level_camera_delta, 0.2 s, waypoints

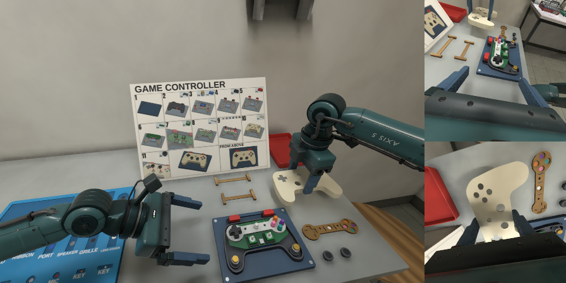R 243 387 366, 0 100 0, 17 0 -99, 69. L -29 387 220, 85 50 14, 16 0 -99, 110. Base. Head 0 36. Camera 449, 0 58 81, 100 0 0

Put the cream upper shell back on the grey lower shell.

R419480421500499500490 B500500500
